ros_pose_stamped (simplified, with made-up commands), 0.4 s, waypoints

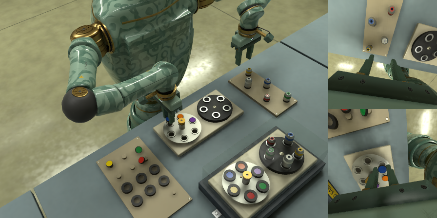R 325 -116 923, 0 0 -100, -100 -1 0, 24. L 316 261 985, -1 0 -100, 0 -100 0, 47. Camera 936 -494 1764, -58 34 -74, 58 81 -8
right_pose: {position: {x: 0.3249, y: -0.1160, z: 0.9233}, orientation: {x: 0.709, y: -0.705, z: 0.001, w: 0.002}}
right_gripper: {position: 0.0238}
left_pose: {position: {x: 0.3165, y: 0.2608, z: 0.9853}, orientation: {x: -1.000, y: 0.000, z: 0.003, w: 0.001}}
left_gripper: {position: 0.0473}

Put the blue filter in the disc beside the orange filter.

right_pose: {position: {x: 0.3254, y: -0.1159, z: 0.9082}, orientation: {x: 0.709, y: -0.705, z: 0.003, w: -0.001}}
right_gripper: {position: 0.0215}
